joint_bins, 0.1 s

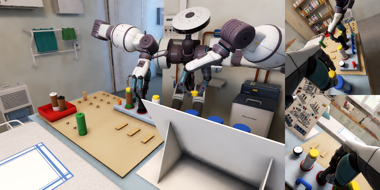R joints -20 133 67 125 73 -76 88, 685 -131 147, 0 0 -100, 99 -15 0, 28, tips 22 32 153, 30 79 154, 6 82 154. L joints 131 47 -75 96 113 -76 -27, 745 128 213, 0 0 -100, -21 98 0, 22, tips 21 -37 153, 30 -78 154, 6 -80 154. Torso joints 281. Base. Camera 1444 192 479, -85 -36 -38, -38 92 -2

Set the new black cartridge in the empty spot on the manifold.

127 128 127 128 127 129 129 29 128 128 128 128 128 128 128 128 128 128 128 128 128 128 128 128 16 128 128 128 128 128 128 128 128 128 128 128 128 128
